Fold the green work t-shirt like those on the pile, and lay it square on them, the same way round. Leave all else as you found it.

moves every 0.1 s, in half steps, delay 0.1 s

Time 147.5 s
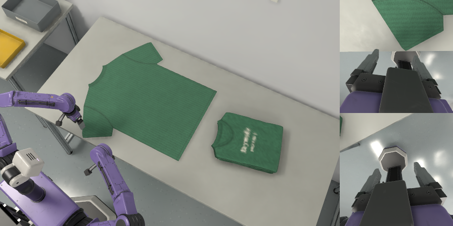C563 R434903378500600500577500437094e470837303 L381919449500600500577500436094e300846438

hold
R500494500 L500494500
R500482500e500482500 L500482500e500482500
R500464500e500464500 L500464500e500464500
R500446500e498448499 L500446500e500448500
R500438500e497444498 L498438499e499442497
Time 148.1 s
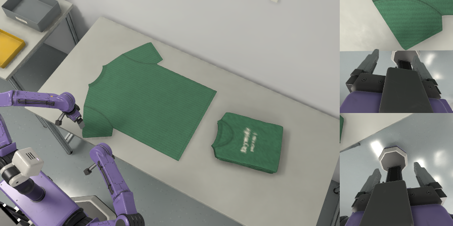C563 R434900378500600500577500437094e470835303 L381917449500600500577500436094e300844438

R500438500e497444498 L500438500e499444497
R500444500e498446499 L500444500e500446500
R498448499e500448500 L500446500e500448500
R500452500e502450501 L500450500e500450500
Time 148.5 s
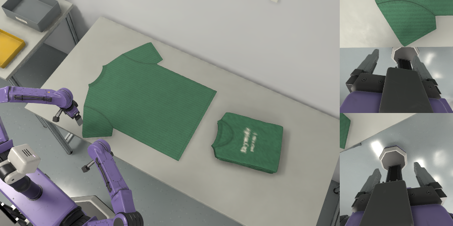C563 R434890378500600500577500437094e469825302 L381906449500600500577500436094e300834437

R500462500e505454503 L500460500e501454503
Re505468503 Le502470504
hold
R500498500
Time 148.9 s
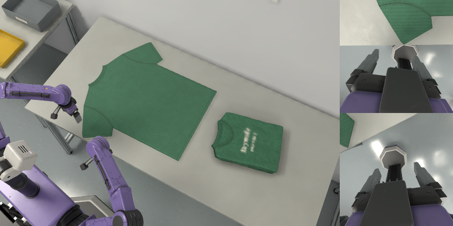C563 R434883378500600500577500437094e470817303 L381899449500600500577500436094e300827438

hold
hold
hold
hold
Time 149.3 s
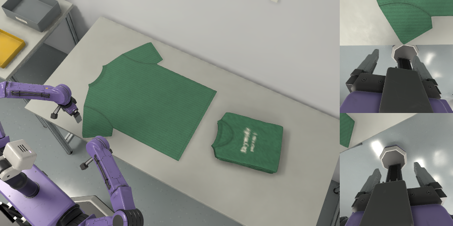C563 R434883378500600500577500437094e470817303 L381899449500600500577500436094e300826438

B505500503
B516500512
B532501523
L503504507 B546501534
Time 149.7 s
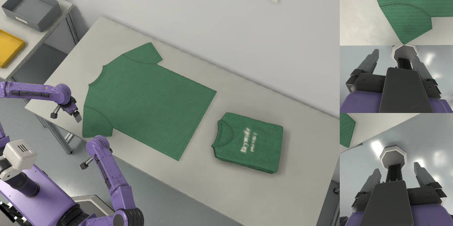C563 R434883380500600500578500437094e472817306 L381899451500600500578500437094e300826439

B556502540
B560502543
R499500502 B559502543
B552502537
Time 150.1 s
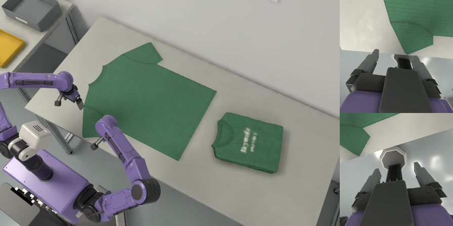C563 R442883406500600500584500446094e486817335 L381900470500600500584500446094e301826449

B540501529
B524501517
hold
hold
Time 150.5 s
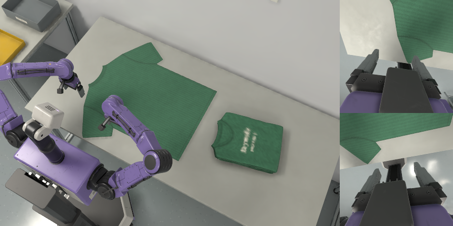C563 R445883427500600499588500453094e495817360 L379900486500600499588500453094e302826457

R499496490
L501498498
hold
hold
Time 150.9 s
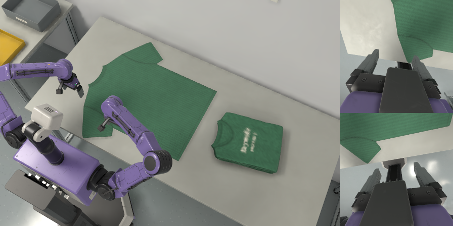C563 R445883425500600500589500454094e495817360 L379899485500600500588500453094e302826457

hold
hold
hold
hold
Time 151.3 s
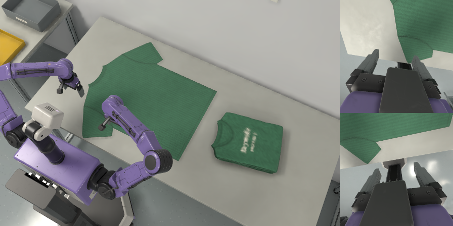C563 R445883426500600500589500453094e496817360 L379899485500600500588500453094e302826458

hold
R514496497501504498500
R528492494502508497500
R547488489505512496500
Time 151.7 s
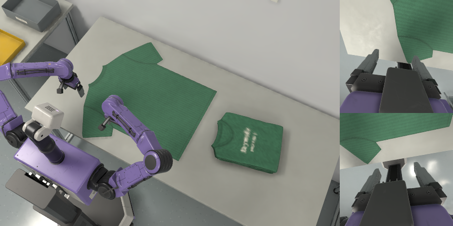C563 R445883426500600500588500453094e496817359 L379899485500600500588500453094e302826457

R559488489505514496500
R571486488506516494500e524524454
R580482486505518492500e533538455
R589480483506522490500e537548452
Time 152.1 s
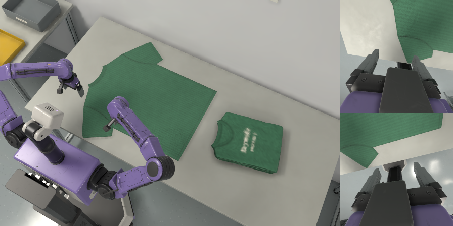C563 R454881424503600503584499447094e498819352 L379899485500600500588500453094e302826457

R597478481506524490500e540558452
R606476481507526488500e535556449
R612474480507528488500e533560452
R617472479508530486500e525558452
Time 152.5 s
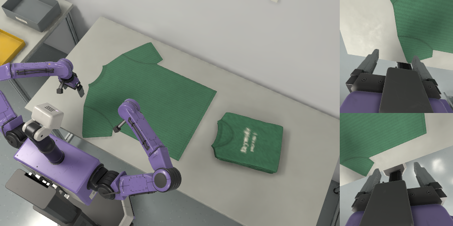C563 R470877421508599506577498436094e505828344 L379899485500600500588500453094e302826457

R620472478508530486500e525562457
R621472477508530486500e518556460
R621472477508530486500e513550464
R621472477508530486500e510546469
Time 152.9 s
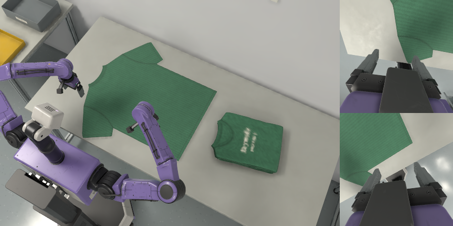C563 R490873418516598509565497424094e509838336 L379899485500600500588500453094e302826457

R618472477508530486500e509542475
R613474479508528486500
R607474480507528488500
R602476481507526488500
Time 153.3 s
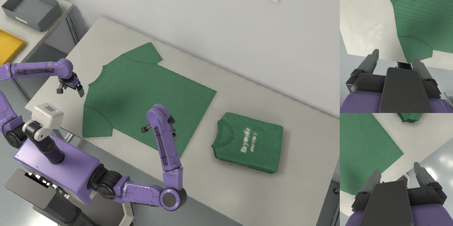C563 R510868414524596511550497414094e511846331 L379899485500600500588500453094e302826457

R593478483506524490500
R583480484506520490500
R573482485505518492500
R562484487505514492500
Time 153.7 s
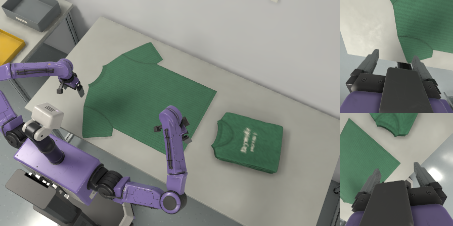C563 R526865411531594511538499407094e511848329 L379899485500600500588500453094e302826458

R549488490504512493500
R530492493
hold
hold
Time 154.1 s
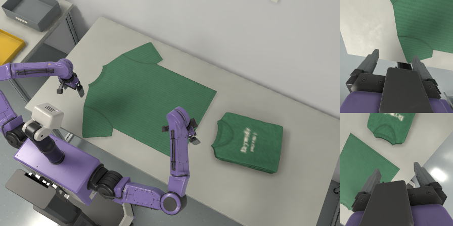C563 R535862409535593511531500405094e511849328 L379899485500600500588500453094e302826458

hold
hold
R497508501501504503500 L501500494500506500500
R494516501501506503496 L506500487500512500496
R492526502500510504500 L508502479500518500500
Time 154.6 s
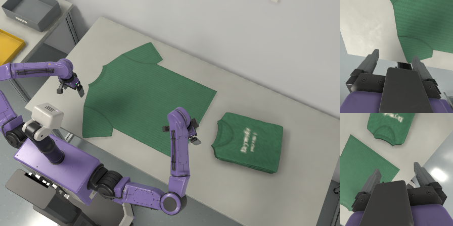C563 R535862409536593511530500405094e511850328 L379899485500600500588500453094e302826457

R490532501500512504495 L510502473500520500500
R487538501500514507500 L512504470500524500500
R485544502501514510497 L512504465500528500494
R483548501501516510500 L513508464500532500500
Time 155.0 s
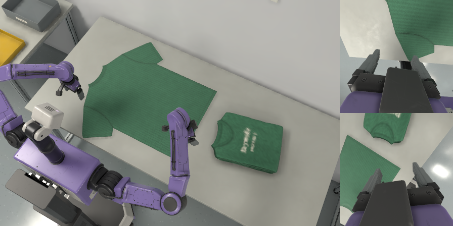C563 R534867409534594509524501403087e511851328 L381900481500600500582500443090e302826458

R483552501501518510496 L514510462500534500496
R480558502501520510500 L515514457500538500500e505510510
R480562502500522512496 L516516456500540500496
R480568502500522512500 L516520456498542499500
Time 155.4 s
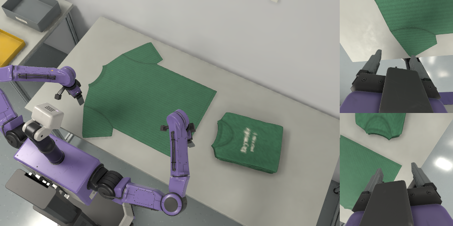C563 R531876410529595506514502401080e512853328 L383901475500600501570501428080e303826458

R480568502500524512495 L516524456498544499496
R479572503501524513500 L517528454498546499500
R479574503500526514496 L515530453500546500496
R479578503500526514500 L515532453500548500500
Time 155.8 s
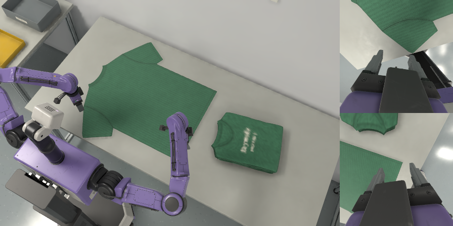C563 R527888410523597502500503400071e512855328 L386905467500600500549500413072e305828461

R482578503500526514495 L514536455500548500495e522514521
R482578503500524514500 L513538456500548500500e521518523
R482578503501524513496 L514538459500548500496
R481578504501524513500 L513540461500546500500
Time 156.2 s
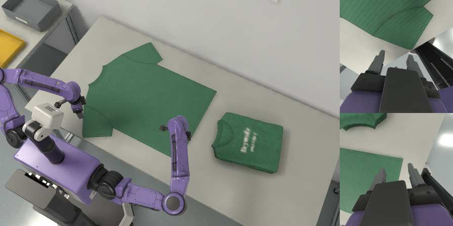C563 R524901411515599499484502401062e512857328 L388911459500600500523500403063e309829464

R483576504501524513496 L512540462498546499496
R485572505501524513500 L511540464498544499500
R486570503503522511497e503518502 L510540466498542499497
R488566504502518508500 L507542469500540500500
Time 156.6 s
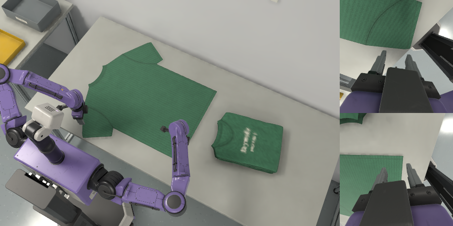C563 R521914411507600498470500404054e513859328 L391918453500600500496500400055e314832467

R489564503503516507497 L506546471501538498497e527526521
R492558505502514504500 L506548475501536498500e527530521
R493556503502512504500 L504550479500532500500e527532521
R493548503502510504500 L503548483500528500500
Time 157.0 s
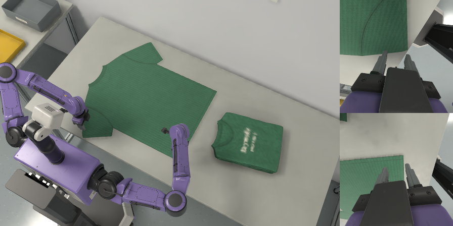C563 R519925412503600499461500408048e513861329 L392925448500600500473500404049e319835471

R493544503502510504497 L503544483500526500496
R494538501502508504500 L504538486500522500500
R497532501502506501500 L503530488498518499500
R497520501502504501500 L501520494
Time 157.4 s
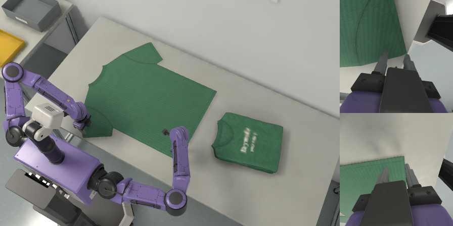C563 R518933413501600499455500411045e514862330 L393933445499600500458500409045e324839474

hold
L500502500501502498500
hold
hold
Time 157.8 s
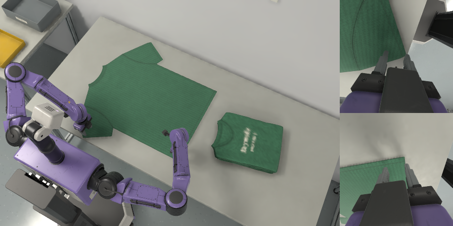C563 R518936413500600500454500411045e514862331 L393936444500600500454500411045e325841474

hold
R500504500 L500504500
R500508500 L499510502
R500516500 L499516502
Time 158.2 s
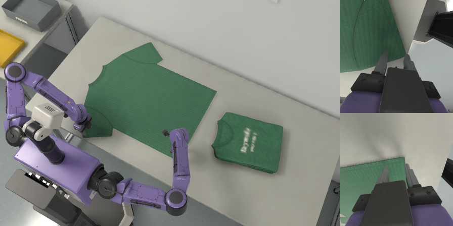C563 R518936413500600500454500411045e514862331 L393936444500600500454500411045e325841474

R502520501 L499520502
R502524501 L497524501
R502526501 L497526501
R502526501 L497526501
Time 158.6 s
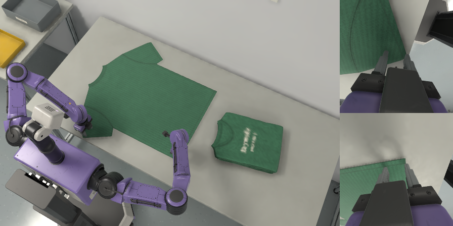C563 R518939413500600500454500411045e514862332 L393939445500600500454500411045e326842475

R502524501 L500524500e507518507
R500520500 L500520500e506518506
R500516500 L499516502
R500510500 L499510502
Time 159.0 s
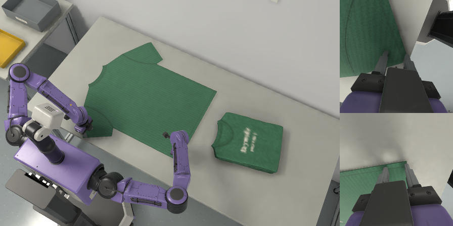C563 R518943413500600500454500411045e514862333 L393943445500600500454500411045e327845476

hold
L500502500
hold
hold
R501502503500500500494 L501502503499500502494
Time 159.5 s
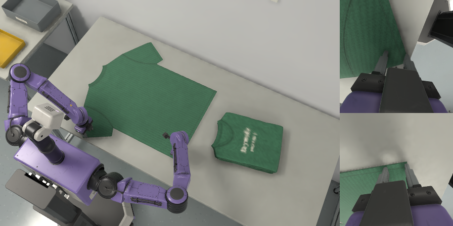C563 R518944413500600500454500411045e514862333 L393944445500600500454500411045e328846476

R503502507500500500490 L503502507500500500490
R505502508 L505502508
R505502508500500500493 L504502509500500500493
R503502507 L505502508
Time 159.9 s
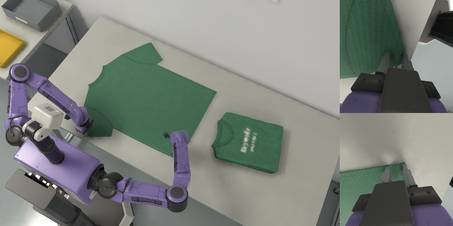C563 R519944414500600500454500411028e515861334 L393944446500600500454500411028e328846476

R503502507500500500494 L503502507500500500494
R503502507 L503502507
R505502508500500500495 L503502507500500500495
R505502508 L505502508
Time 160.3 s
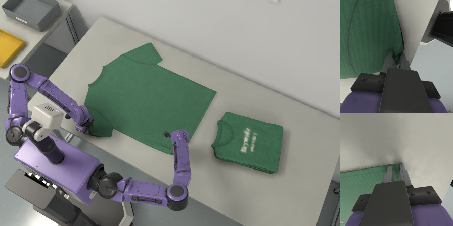C563 R519944415500600500454500411017e515861336 L393944447500600500454500411017e328846476

R505502508500500500494 L505502508500500500494
R505502508 L505502508
R505502508500500500496 L503502507500500500496
R505502508 L503502507
